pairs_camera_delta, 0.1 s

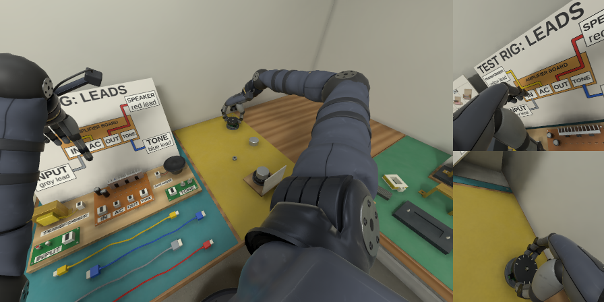R 31 -148 801, -1 72 69, -93 -26 27, 50, tips 15 15 124, 24 79 125, 6 80 125, -10 43 56, -22 41 51. L -380 -12 440, 0 73 68, 78 42 -45, 96, tips 15 12 123, 21 -106 124, 4 -106 125, -13 -107 122, -28 -104 102. Camera 481, 0 -73 -68

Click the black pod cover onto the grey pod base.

R: position x=+0 y=+1 z=+1 grip=-15 thumb thumb_x=+0 thumb_y=+14 thumb_z=-2 index index_x=-2 index_y=-7 index_z=-1 middle middle_x=+0 middle_y=-8 middle_z=-1 ring ring_x=+0 ring_y=+0 ring_z=+0 little little_x=+0 little_y=+0 little_z=+0 | L: position x=+0 y=+0 z=+0
